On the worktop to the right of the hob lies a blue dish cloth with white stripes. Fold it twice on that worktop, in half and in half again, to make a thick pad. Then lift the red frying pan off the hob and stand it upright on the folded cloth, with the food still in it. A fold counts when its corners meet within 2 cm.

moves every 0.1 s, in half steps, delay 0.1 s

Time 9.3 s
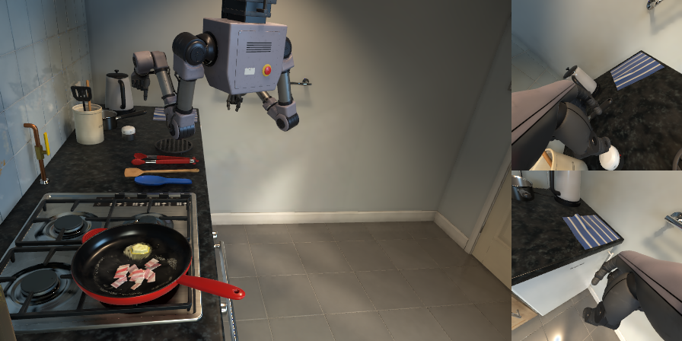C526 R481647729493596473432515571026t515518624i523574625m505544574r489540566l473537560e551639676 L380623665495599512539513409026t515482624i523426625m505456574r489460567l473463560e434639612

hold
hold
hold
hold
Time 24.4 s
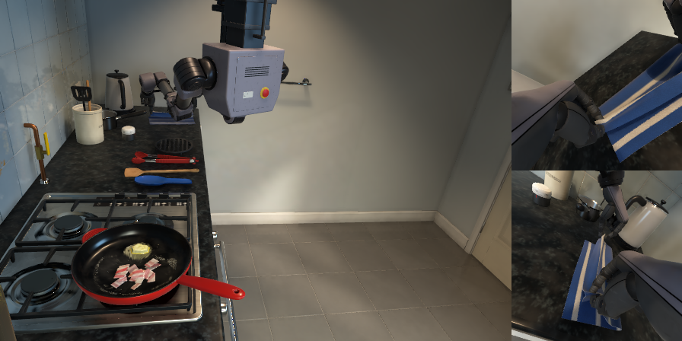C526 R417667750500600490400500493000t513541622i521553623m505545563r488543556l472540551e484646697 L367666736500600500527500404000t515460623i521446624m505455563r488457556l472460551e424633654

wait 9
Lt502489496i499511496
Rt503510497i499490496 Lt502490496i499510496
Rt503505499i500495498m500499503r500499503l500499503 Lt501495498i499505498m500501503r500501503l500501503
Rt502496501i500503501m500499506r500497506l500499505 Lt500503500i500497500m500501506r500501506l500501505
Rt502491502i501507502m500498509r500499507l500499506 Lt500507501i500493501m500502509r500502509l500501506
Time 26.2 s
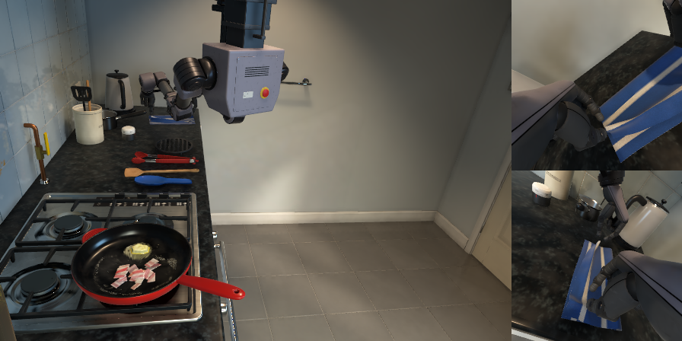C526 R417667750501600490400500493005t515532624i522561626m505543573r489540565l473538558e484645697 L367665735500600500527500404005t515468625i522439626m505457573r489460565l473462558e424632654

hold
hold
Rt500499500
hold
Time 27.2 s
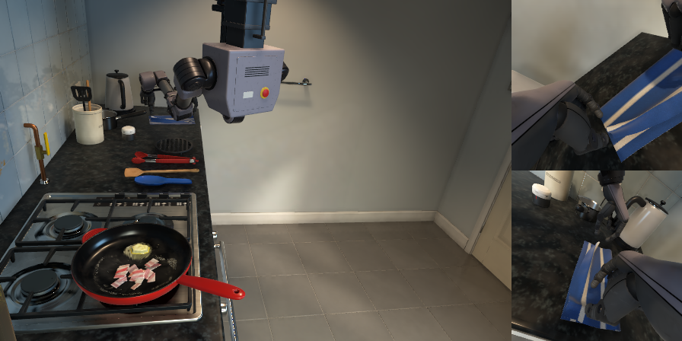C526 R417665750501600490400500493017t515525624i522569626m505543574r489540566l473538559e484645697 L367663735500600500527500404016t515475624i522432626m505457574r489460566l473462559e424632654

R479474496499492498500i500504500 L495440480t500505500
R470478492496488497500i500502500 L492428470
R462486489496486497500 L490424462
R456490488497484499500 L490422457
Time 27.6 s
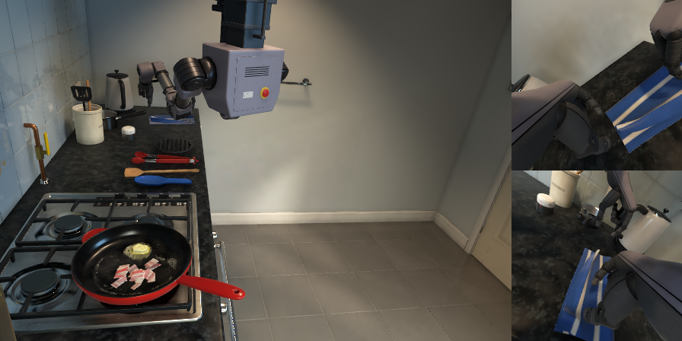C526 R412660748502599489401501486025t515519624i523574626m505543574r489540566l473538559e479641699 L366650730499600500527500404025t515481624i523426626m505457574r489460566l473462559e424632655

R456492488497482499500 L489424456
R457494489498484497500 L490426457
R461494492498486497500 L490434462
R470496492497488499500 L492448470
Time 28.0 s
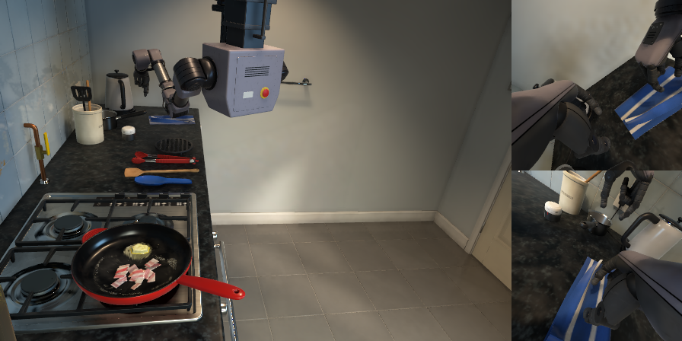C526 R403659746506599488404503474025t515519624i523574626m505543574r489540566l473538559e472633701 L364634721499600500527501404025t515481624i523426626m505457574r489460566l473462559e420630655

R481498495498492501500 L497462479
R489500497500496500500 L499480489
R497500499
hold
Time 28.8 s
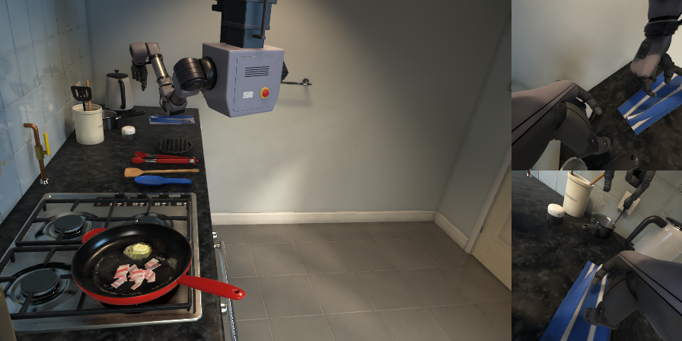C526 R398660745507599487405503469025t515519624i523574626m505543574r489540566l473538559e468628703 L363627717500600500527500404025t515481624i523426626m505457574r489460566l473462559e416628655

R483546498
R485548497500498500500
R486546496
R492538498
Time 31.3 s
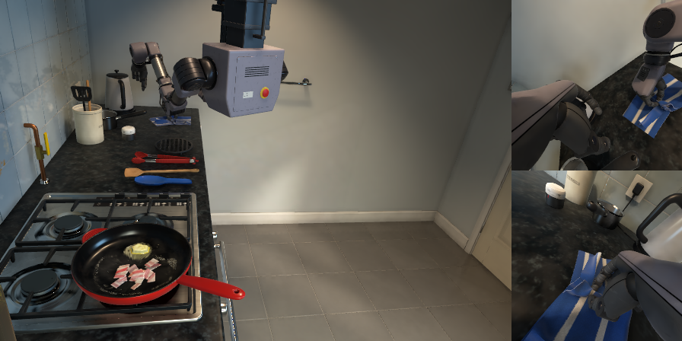C526 R394677744507599487405502468000t517538622i521555622m505544566r488540558l473539553e468628703 L363627717500600500527500404025t515481624i523426626m505457574r489460566l473462559e416628655

Rt499501501i500500501r500502499l500501499
Rt499503500i500498500
Rt500509497i499492497
Rt500510496i499490496m500500499
Rt500511496r500500499l500500499
hold
R503508498
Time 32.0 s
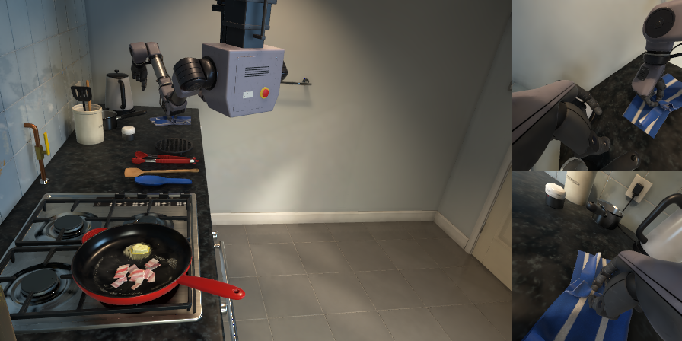C526 R394677744507599487405502468000t516539622i521554623m505544563r488543556l472540551e468628703 L363627717500600500527500404025t515481624i523426626m505457574r489460566l473462559e416628655

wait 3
Ri499490496
R502500499
R500496496
R496488493
R493472488i499490496
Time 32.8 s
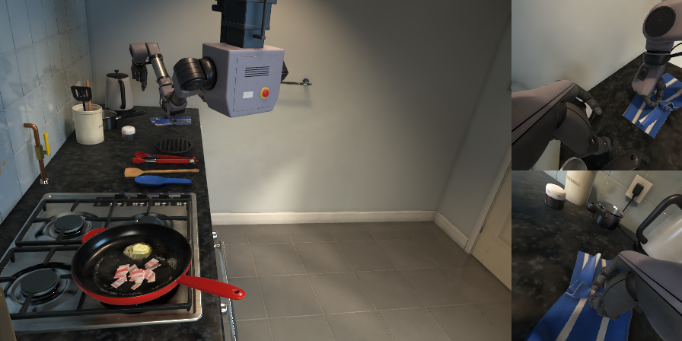C526 R394676743507599487405502468000t515540622i521554623m505544563r488543556l472540551e468628703 L363627717500600500527500404025t515481624i523426626m505457574r489460566l473462559e416628655

R490454487498500501500
R487444484497500504500
R483438482498502505500i499490496
R483438478496502509500
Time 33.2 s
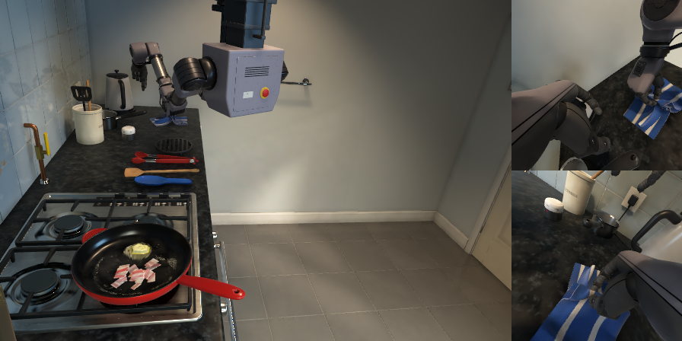C526 R391666740505599486405500468000t515540622i521553623m505544563r488543556l472540551e466627701 L363627717500600500527500404025t515481624i523426626m505457574r489460566l473462559e416628655

R484438475494502515500
R484442475494502517500t502511496
R483446473492502518500
R486456478493502516500
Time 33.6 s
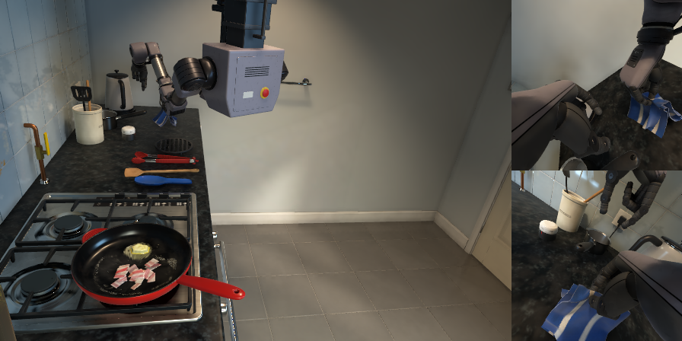C526 R387653735494598483405489470000t515540622i521553623m505544563r488543556l472540551e465628697 L363627717500600500527500404025t515481624i523426626m505457574r489460566l473462559e416628655

R491464484495502512500
R494478490498502508500i499489495
R497492495497500504500
hold
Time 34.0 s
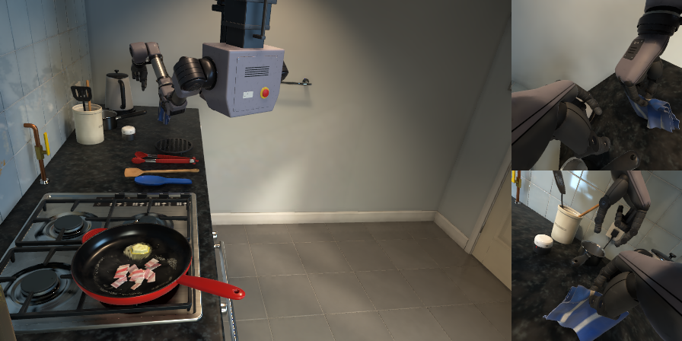C526 R385647732486597480406480472000t514540622i521553623m505544563r488543556l472540551e465630695 L363627717500600500527500404025t515481624i523426626m505457574r489460566l473462559e416628655

hold
hold
hold
hold
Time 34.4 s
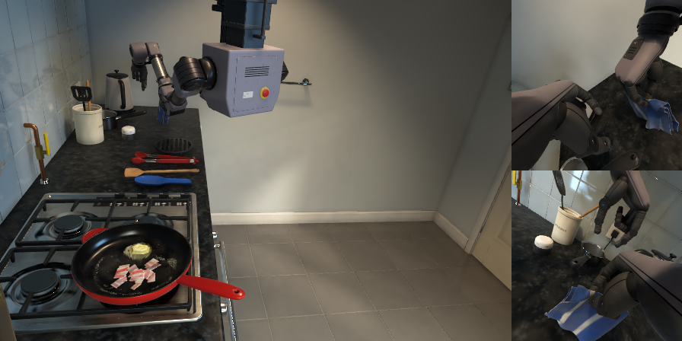C526 R385647732486597479406480471000t514540622i521553623m505544563r488543556l472540551e465630695 L363627717500600500527500404025t515481624i523426626m505457574r489460566l473462559e416628655

hold
hold
R509508504499502503500
R523516508498502505500
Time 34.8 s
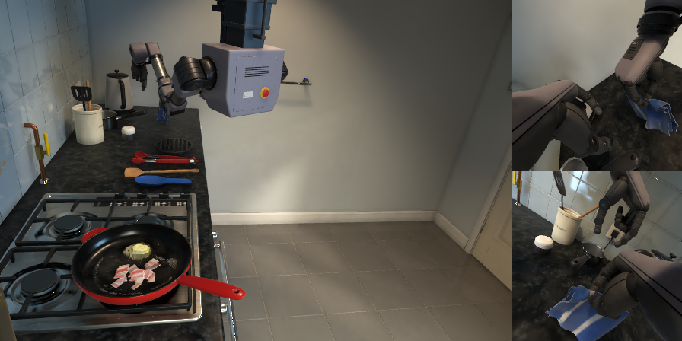C526 R386647732485597479406479472000t514540622i521553623m505544563r488543556l472540551e466630695 L363627717500600500527500404025t515481624i523426626m505457574r489460566l473462559e416628655

R536526512498502508500
R544534517497502511500
R546540518496502514500
R549542518494502515500
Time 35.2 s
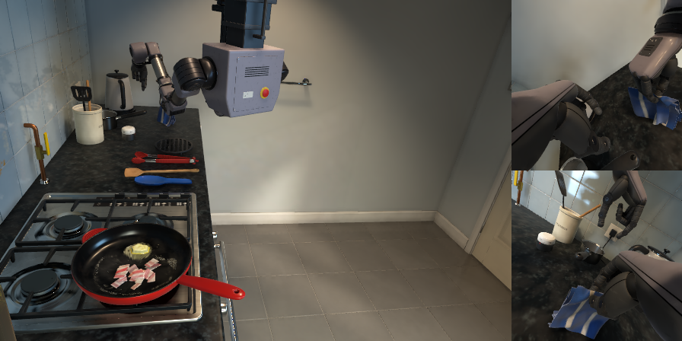C526 R393653734479595478407473473000t514540622i521553623m505544563r488543556l472540551e472637695 L363627717500600500527500404025t515481624i523426626m505457574r489460566l473462559e416628655

R551546517493502516500
R551548517494502517500
R550546516495502516500
R547544515495502516500
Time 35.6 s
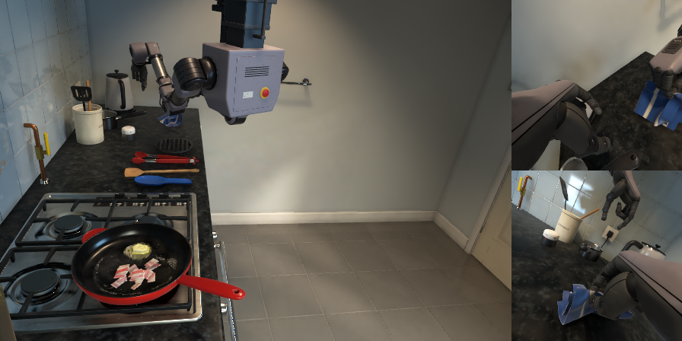C526 R403662738467591475411461476000t514540622i521553623m505544563r488543556l472540551e486647697 L363627717500600500526500404025t515481624i523426626m505457574r489460566l473462559e416628655

R545542516494502517500
R542536513493502516500
R535530513494502515500
R525522509495502512500i499490496m500501500
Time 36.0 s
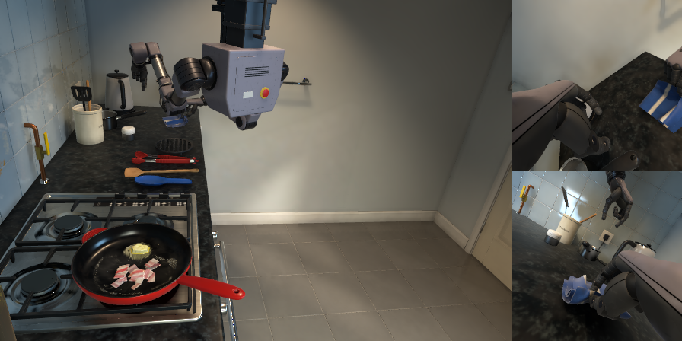C526 R413671741455585471417449480000t514540622i521553623m505544563r488543556l472540551e503653700 L363627717500600500526500404025t515481624i523426626m505457574r489460566l473462559e416628655

R516514505497502506500t502507498i500494497m500500502r500499502l500500502
R509508504t501499501i500502501m500499507r500498506l501498505
R504504503501500502500t501490502i501510502m500500508r500499507l500499506
R500500500501500502500t501487502i501512502m500500506r500500507
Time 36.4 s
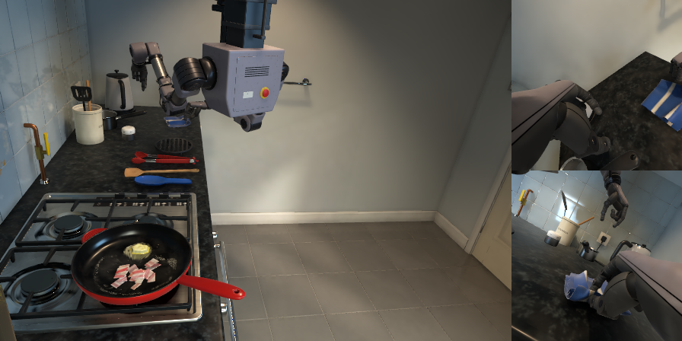C526 R415673742452583471418446481000t515539623i521554624m505544567r488541559l473539554e506654700 L363627717500600500527500404025t515481624i523426626m505457574r489460566l473462559e416628655

Rt500488501i501511501m500500505r500499505l500499504
R500500500t500495500i501505500l500499503
Rt500499500i500501500
Rt500499500i500501500m500500501
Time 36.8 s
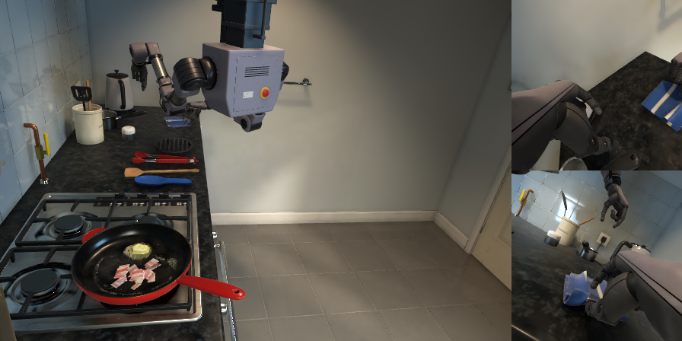C526 R415673742452583471418446481013t515527624i522566625m505544574r489540566l473538559e507654700 L363627717500600500527500404025t515481624i523426626m505457574r489460566l473462559e416628655

R500498500t500496500i500503500
R501494502t500498500i500502500
R504482503t500497500i500503500
R507468505
R511452508
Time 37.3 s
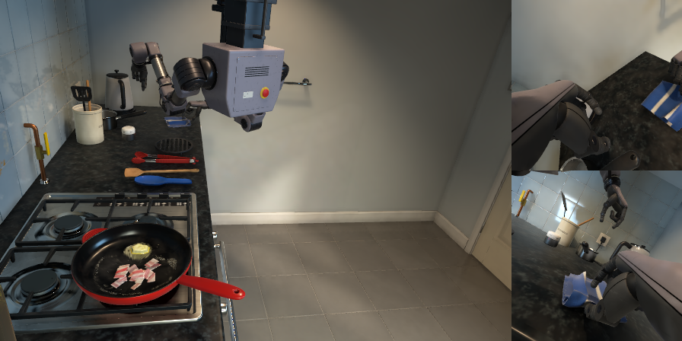C526 R416671742452583471418446481016t515525624i522568625m505544574r489540566l473538559e507654701 L363627717500600500527500404025t515481624i523426626m505457574r489460566l473462559e416628655

R517438509
R518428508
R517424506
R515426506
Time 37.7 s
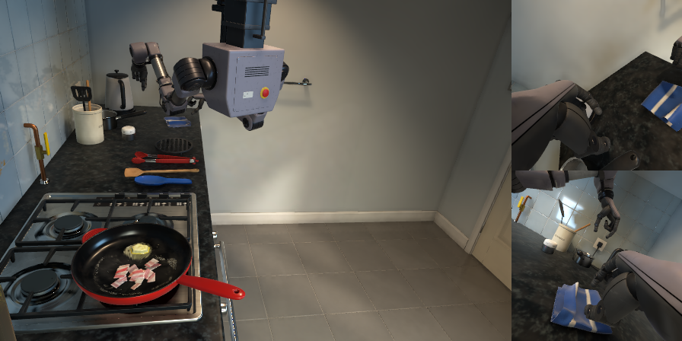C526 R419659744452583471418446481018t515524624i523570625m505544574r489540566l473538559e509653704 L363627717500600500526500404025t515481624i523426626m505457574r489460566l473462559e416628655

R514434504
R513446502
R510460501
R504478500
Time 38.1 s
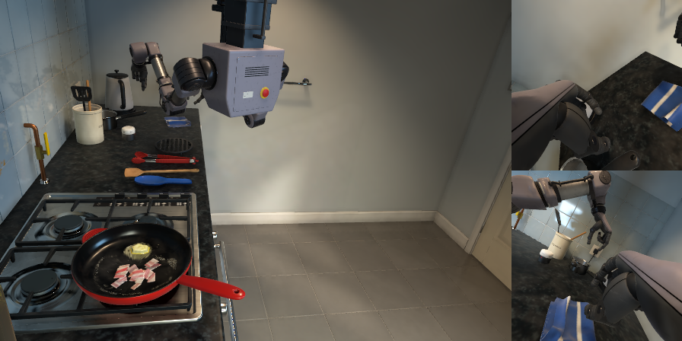C526 R422644745452583471418446481018t515524624i523570625m505544574r489540566l473538559e511651709 L363627717500600500527500404025t515481624i523426626m505457574r489460566l473462559e416628655

R500492500
hold
hold
B499501500
B492505501
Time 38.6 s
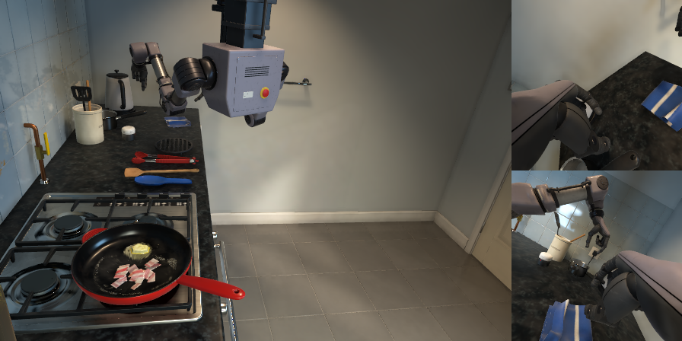C526 R422641745452583471418446481018t515524624i523570625m505544574r489540566l473538559e511650710 L363627717500600500527500404025t515481624i523426626m505457574r489460566l473462559e416628655

B478512503
B465519504
B457524505
B458524505
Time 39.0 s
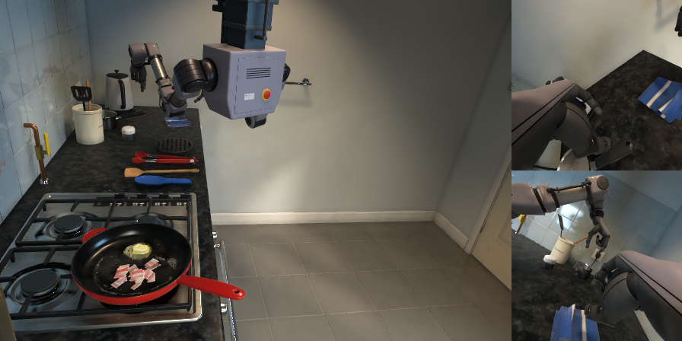C526 R424641736452583471418446480018t515524624i523570625m505544574r489540566l473538559e513650701 L364627707500600500527500404025t515481624i523426626m505457574r489460566l473462559e418628645

B465520504
B478512502
hold
hold
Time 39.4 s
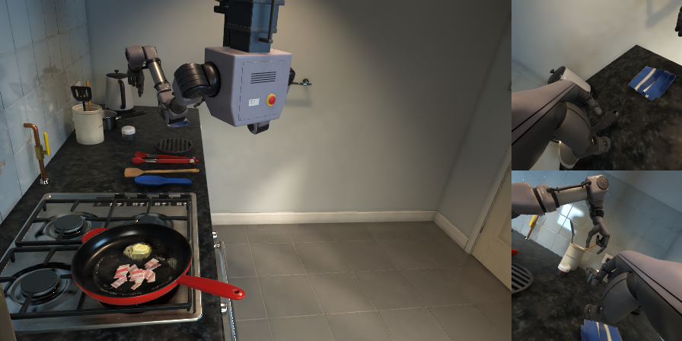C526 R426642717452583470419446479018t515524624i523570625m505544574r489540566l473538559e516650685 L367627688500600500528500404025t515481624i523426626m505457574r489460566l473462559e422628628

hold
hold
hold
hold
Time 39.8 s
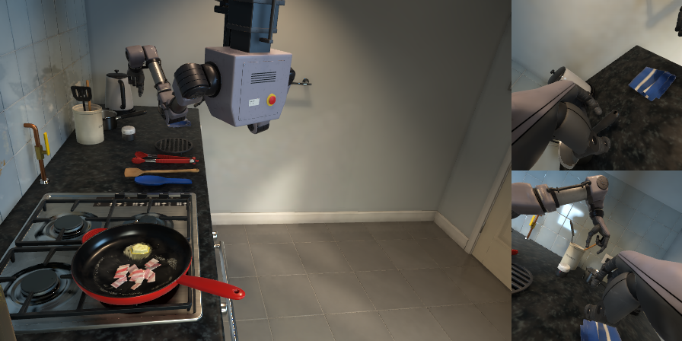C526 R426641718452583470419446479018t515524624i523570625m505544574r489540566l473538559e516650685 L367627689500600500528500404025t515481624i523426626m505457574r489460566l473462559e422628628

R491508500502504495500
R480516502502506487500t500503500i500498500
R470524503502510478500t501509498i500492498m500500498r500500498l500500498
R462530505503514473500t500501500i500501500m500500501r500500501l500500501
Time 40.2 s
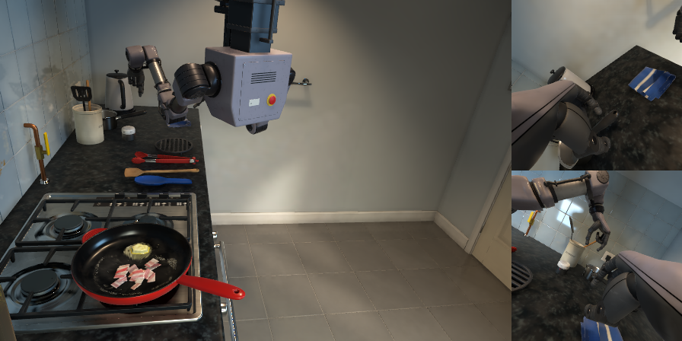C526 R424643718455585472416449481018t515524624i522569625m505544574r489540566l473538559e512650683 L367627689500600500528500404025t515481624i523426626m505457574r489460566l473462559e422628628

R457534506506514469500i500501501m500500501r500500501l500500501
R455538505508516468500i500503501m500500501l500500501
R453538506508516468500t500502500i500497500r500501500
R454538507505516468500t500500501i500499500
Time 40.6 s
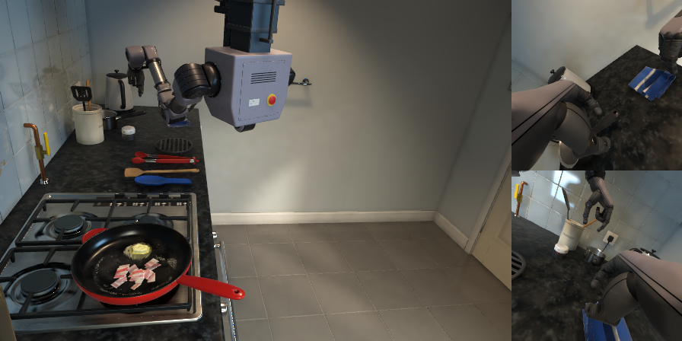C526 R416651720472593478406469489016t515526624i522569626m505544575r489540566l473538560e496647677 L367627689500600500528500404025t515481624i523426626m505457574r489460566l473462559e422628628

R454538507505516468500
R456538507506514469500t500499500
R459542505507512476500r500499500
R464544506505510481500
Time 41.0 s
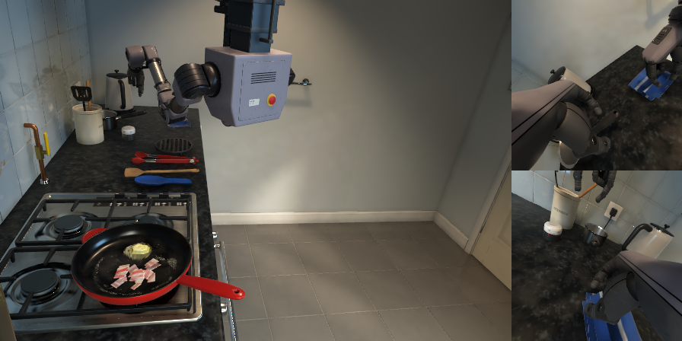C526 R406661721494598483400494500015t515526625i522567626m505544574r489541566l473538560e480638672 L367627689500600500528500404025t515481624i523426626m505457574r489460566l473462559e422628628

R472542504505506488500
R478540501503504494500
R484536500
R489526501
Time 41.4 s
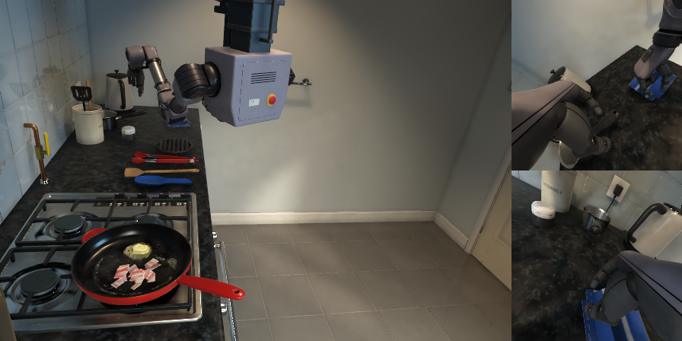C526 R401669722501599485400502504015t515526624i522567626m505544574r489540566l473538560e476635671 L367627689500600500528500404025t515481624i523426626m505457574r489460566l473462559e422628628

R495514503
R498504501
hold
hold
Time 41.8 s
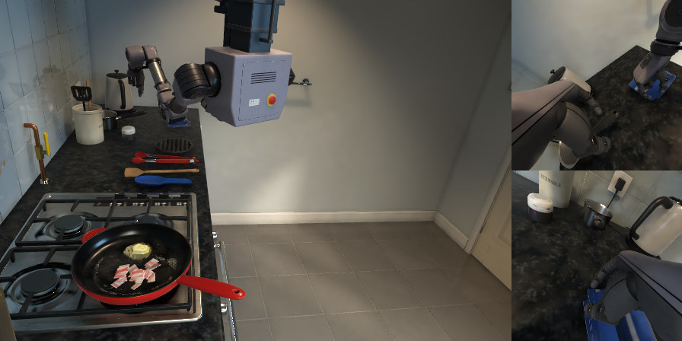C526 R400672722501599485400502505015t515526624i522567626m505544574r489540566l473538560e476635672 L367627689500600500528500404025t515481624i523426626m505457574r489460566l473462559e422628628

R502506499t500501500i500498500
R501510497500502500500t500502500i500497499
R503512496500504500500t500508499i499491498m500500498r500501498l500500498
R503514496501504502500t500500501i500499500m500499500r500501500l500499500
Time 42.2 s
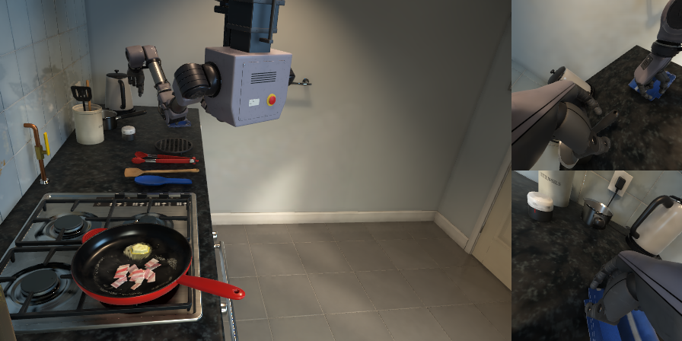C526 R400673722501599485400502506012t515527624i522565625m505544574r489540566l473538560e476635671 L367627689500600500528500404025t515481624i523426626m505457574r489460566l473462559e422628628

R503512496t501505499i500495499m500500499r500500499l500500499
R502510499t500497500i500504501m500500501r500500501l500500501
Rt500498500
R500502500r500500501
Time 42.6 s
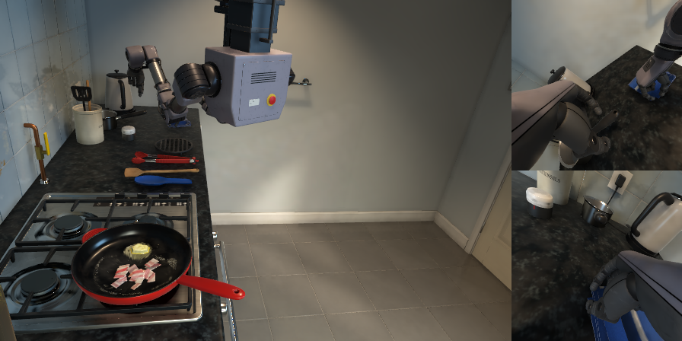C526 R400676721500599486400501507008t515530624i522562625m505544574r489540565l473537559e477637670 L367627689500600500528500404025t515481624i523426626m505457574r489460566l473462559e422628628

hold
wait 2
R500504500
R500510500
R500512500
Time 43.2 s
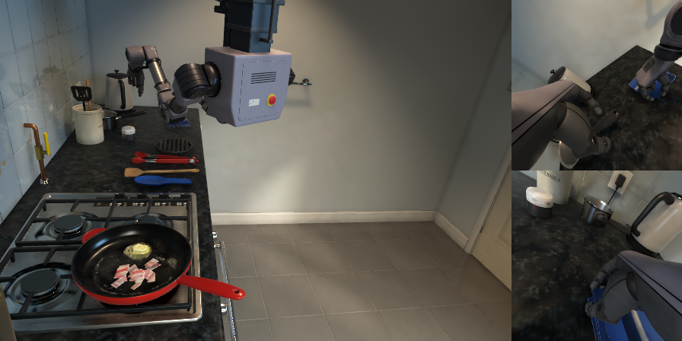C526 R400676721500599486400501507012t515528624i522565625m505544574r489540566l473538559e477637670 L367627689500600500528500404025t515481624i523426626m505457574r489460566l473462559e422628628

R502514499
Ri500502501
R503512498t499501500
R503510498i500503501
R503508498
Ri500504501
Rt499501500
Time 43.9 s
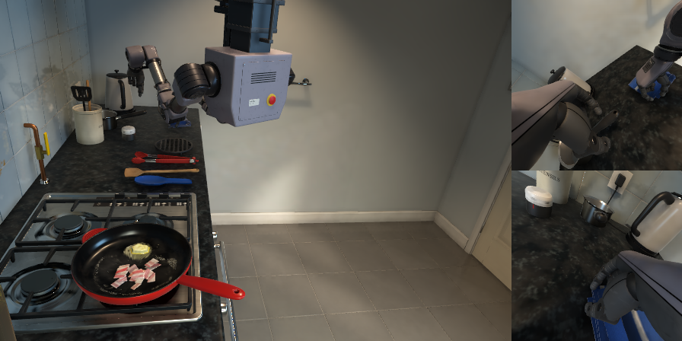C526 R400676722500599486400501507012t515527624i522564625m505544574r489540566l473538559e477637670 L367627689500600500528500404025t515481624i523426626m505457574r489460566l473462559e422628628

hold
Rt499501500i501504501
R503508498499502498500t499503500i500501501
R501510497497508499500t500505499i500497499
R498510497496512497500t501511497i499490497m500500497r500500498l500500498
R500510496495516498500t502517495i499485495r500500497
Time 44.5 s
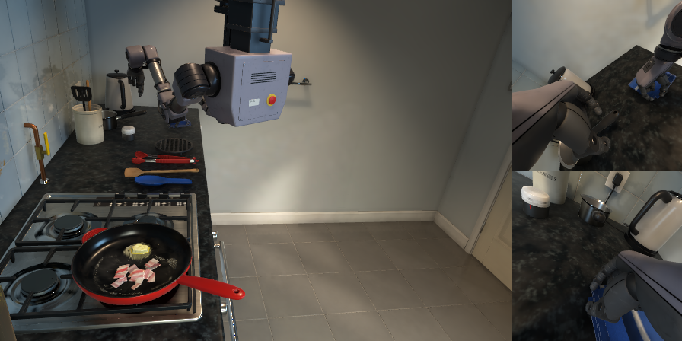C526 R400677722499599485401501512007t515530624i522561624m505544574r489540566l473538559e477637669 L367627689500600500528500404025t515481624i523426626m505457574r489460566l473462559e422628628

R497508495495518498500t502517495i499486495m500500497l500500497
R498506497496520500500i499492497m500500497r500500497
R496504497496524500500t501506498i500495498m500500497r500500497l500500498
R496506497496530500500m500500497l500500498
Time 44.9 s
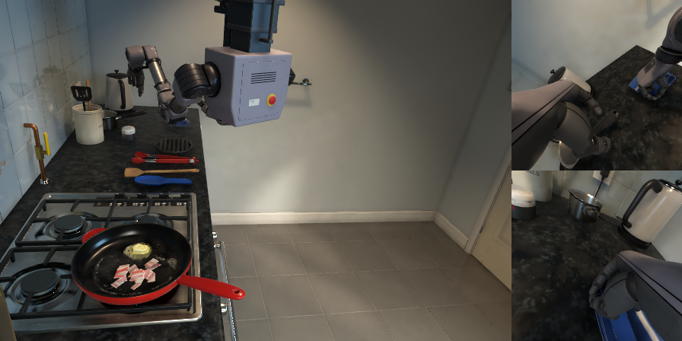C526 R399677721497598482403502524000t515542621i521551621m505544570r489540562l473538556e477638667 L367627689500600500528500404025t515481624i523426626m505457574r489460566l473462559e422628628

R497506495496530500500t501507498m500500497r500500497l500500498
R499508494497520499500i499494498m500500497l500500498
Rt502507498m500500497r500501497l500501498
Rm500500497l500501498
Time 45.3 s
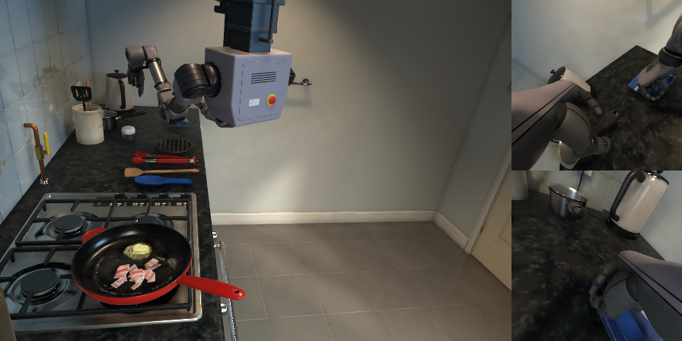C526 R399677721494598480409503541000t514542621i521551622m505544566r488541559l473538554e477640663 L367627689500600500528500404025t515481624i523426626m505457574r489460566l473462559e422628628

Rt502508498i499493498r500501498l500501498
Ri499493497m500501498r500501498
Ri499492497l500501499
R499500498500500500500t502509497r500501499
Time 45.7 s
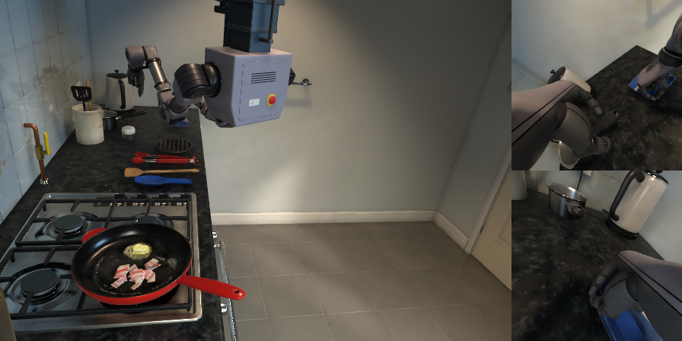C526 R399677721494598480409503541000t514542622i521551622m505544563r488542556l473539552e477640663 L367627689500600500528500404025t515481624i523426626m505457574r489460566l473462559e422628628

R499502498l500501499
R499504498498500501500r500501500
R502500499t502504499i500496499m500500502r500500502l500500501
R502496499t501497501i500503501m500500506r500498506l500499504
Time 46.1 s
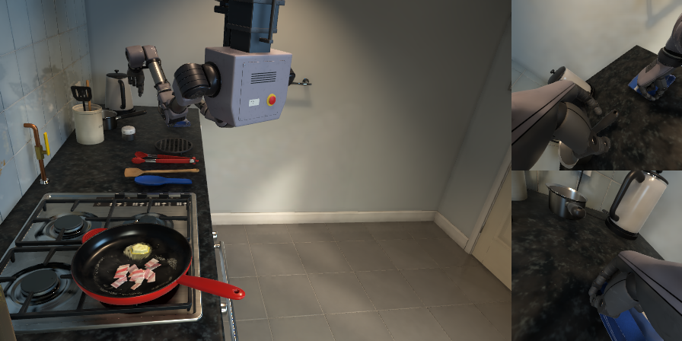C526 R398677721494598480409503541000t514543622i521551623m505545563r488543556l472540551e477640663 L367627689500600500528500404025t515481624i523426626m505457574r489460566l473462559e422628628

R500494500t501488502i501512502m500497509r500499507l500499506
R499490503t501492502i501508502m500499508r500499505l500500506
R499486503t500491502i501509502m500500506r500499505l500499505
R500480504t500492501i501507501m500501503
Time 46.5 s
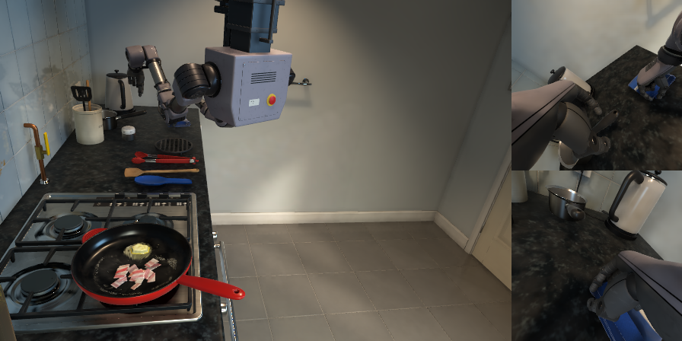C526 R399675721494598480409503541003t515534624i522560625m505543572r489541563l473539557e477640663 L367627689500600500528500404025t515481624i523426626m505457574r489460566l473462559e422628628

R499474507502496499500r500499503
R497470511503492501500
R497468515505484502500
R496472518507478501500
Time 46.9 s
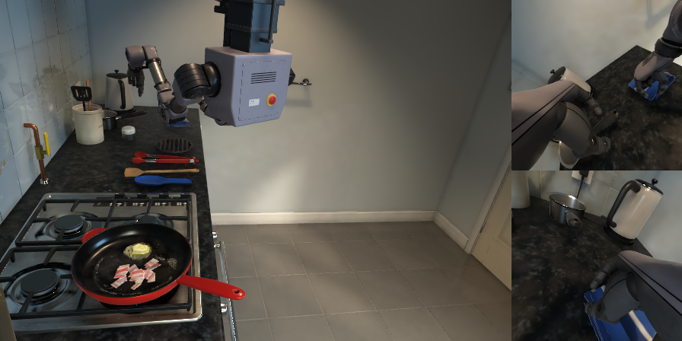C526 R398670723494598481407502537013t515527624i522566626m505544574r489540566l473538559e476638665 L367627689500600500528500404025t515481624i523426626m505457574r489460566l473462559e422628628

R495476519507474501500
R496482518507472501500
R499486514507476501500
R498490508504484500500
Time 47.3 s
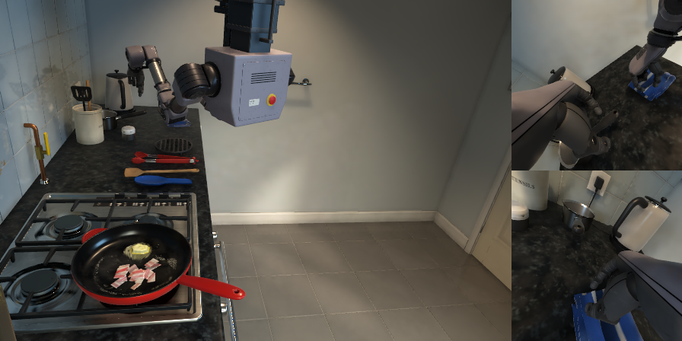C526 R398665727497599486402500518013t515527624i522566626m505544574r489540566l473538559e475634672 L367627689500600500528500404025t515481624i523426626m505457574r489460566l473462559e422628628

R498494505502492499500
hold
hold
hold
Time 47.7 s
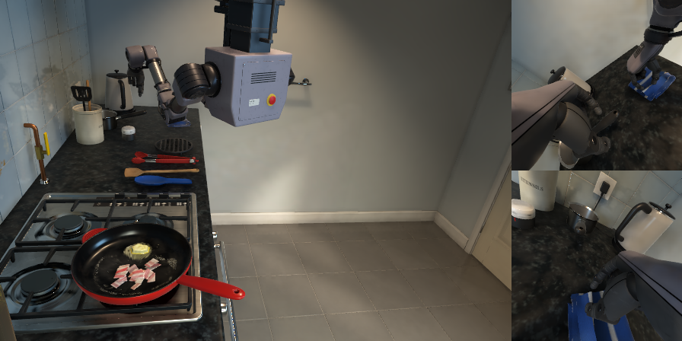C526 R397664728499599487401500513013t515527624i522566626m505544574r489540566l473538559e474631674 L367627689500600500528500404025t515481624i523426626m505457574r489460566l473462559e422628628

R503502498500494500500t500497500i500503500
R506502499502486499500t500499500i500501500
R510502497503478498500t500496500i500504500
R511502496502472499500t500499500i500501500
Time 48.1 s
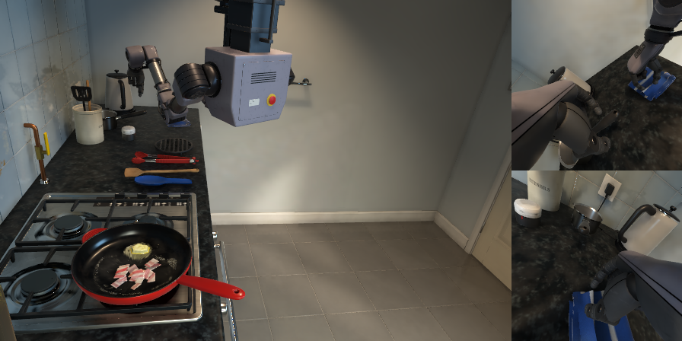C526 R398664728500599488400501506016t515525624i522568626m505544574r489540566l473538559e475631675 L367627689500600500528500404025t515481624i523426626m505457574r489460566l473462559e422628628

R514504497502468499500t500496500i500504500
R517504497503468498500t500499500i500501500
R516504496503466498500t500496500i500504500
R515504494503466498500t500499500i500501500
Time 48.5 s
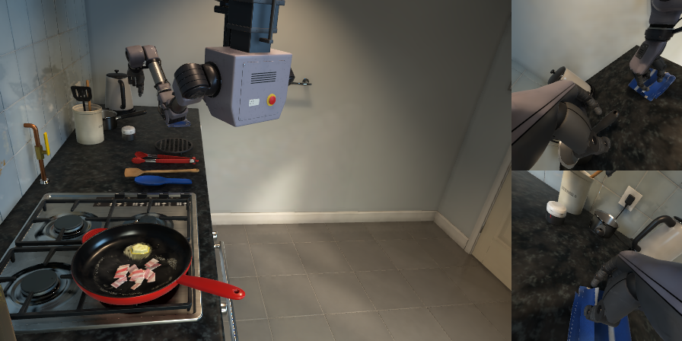C526 R402665727503600491402502482020t515522624i523571626m505544574r489540566l473538559e475630678 L367627689500600500528500404025t515481624i523426626m505457574r489460566l473462559e422628628

R516504496503466498500t500496500i500504500
R516506496503468498500t500499500i500501500
R513512495501472497500t500496500i500503500
R510516497501478497500t500494500i500506500
